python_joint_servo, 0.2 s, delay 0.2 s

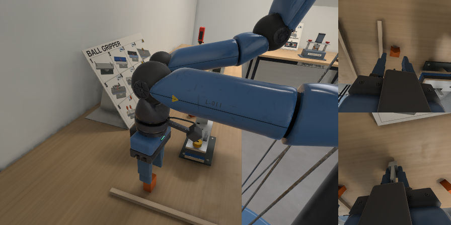R joints -23 13 65 0 -78 21, 467 -51 31, 0 1 -100, 4 -100 -1, 20. L joints -9 -4 92 0 -89 2, 407 166 70, 0 0 -100, -12 -99 0, 45. Torso joints 838. Base. Camera 292 459 426, 23 -82 -52, -95 -30 6
right.servo_j([-0.401, 0.225, 1.139, 0.005, -1.364, 0.362])
right.gripper.move(0.020)
left.servo_j([-0.148, -0.063, 1.612, 0.005, -1.549, 0.031])
left.gripper.move(0.045)
torso.move(0.838)
base.move(0.000, 0.000, 0.000)

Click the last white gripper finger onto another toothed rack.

right.servo_j([-0.430, 0.164, 1.367, -0.002, -1.534, 0.393])
right.gripper.move(0.000)
left.gripper.move(0.046)
